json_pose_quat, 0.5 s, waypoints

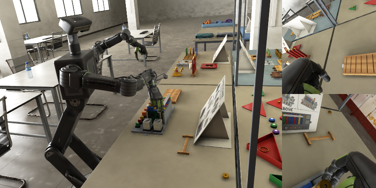R 496 -63 128, 0 0 -100, 32 -95 0, 14, tips 9 31 123, 25 63 125, 5 58 123, -10 42 57, -22 41 51. L 378 449 337, 0 -1 -100, -94 -34 0, 35, tips 15 -12 124, 15 -81 126, 6 -43 74, -10 -41 66, -22 -39 59. Base. Camera 532 -1401 756, -10 93 -36, 99 6 -10
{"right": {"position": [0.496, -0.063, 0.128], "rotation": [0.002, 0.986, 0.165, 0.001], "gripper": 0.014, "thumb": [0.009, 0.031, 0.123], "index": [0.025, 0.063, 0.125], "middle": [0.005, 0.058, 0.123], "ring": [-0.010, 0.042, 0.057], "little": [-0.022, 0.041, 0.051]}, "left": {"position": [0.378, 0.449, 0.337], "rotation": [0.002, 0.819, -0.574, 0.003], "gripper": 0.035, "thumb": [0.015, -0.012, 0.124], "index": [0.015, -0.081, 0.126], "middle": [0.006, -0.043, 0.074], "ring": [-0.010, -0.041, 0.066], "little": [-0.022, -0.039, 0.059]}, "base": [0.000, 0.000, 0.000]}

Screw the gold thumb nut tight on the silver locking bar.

{"right": {"position": [0.497, -0.064, 0.130], "rotation": [0.000, 0.987, 0.163, 0.001], "gripper": 0.022, "thumb": [0.008, 0.027, 0.124], "index": [0.025, 0.067, 0.126], "middle": [0.004, 0.063, 0.124], "ring": [-0.010, 0.041, 0.056], "little": [-0.021, 0.041, 0.051]}, "left": {"position": [0.380, 0.450, 0.335], "rotation": [0.002, 0.819, -0.574, 0.002], "little": [-0.021, -0.038, 0.059]}}
